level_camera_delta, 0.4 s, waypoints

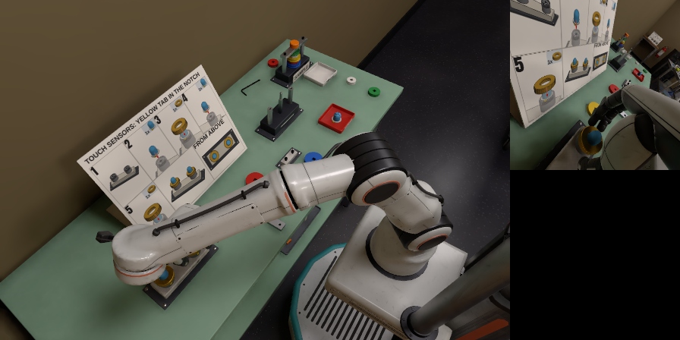R -175 835 380, 0 100 0, 40 0 92, 59, tips 21 26 176, 34 107 178, 9 107 178, -14 57 93, -30 56 84. Camera 1749, -2 81 59, 100 2 0

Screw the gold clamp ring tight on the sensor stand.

R500500500500442501499t500500500i500500500m500500500r500500499l500500499
